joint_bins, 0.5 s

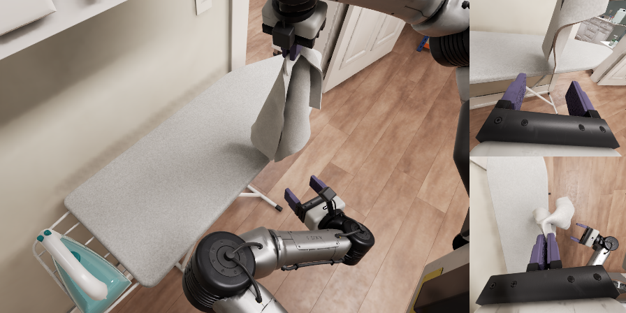R joints 140 15 -118 64 119 -113 119, 541 -171 1306, 5 -35 -94, -99 -14 0, 4. L joints 98 0 -112 128 8 -101 115, 409 -114 982, 91 -37 -17, -37 -93 0, 70. Torso joints 244. Base. Camera 319 291 1640, 35 -46 -81, -78 -63 2

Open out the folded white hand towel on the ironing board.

128 128 128 128 128 128 128 0 128 128 128 128 128 128 128 191 128 128 128 128
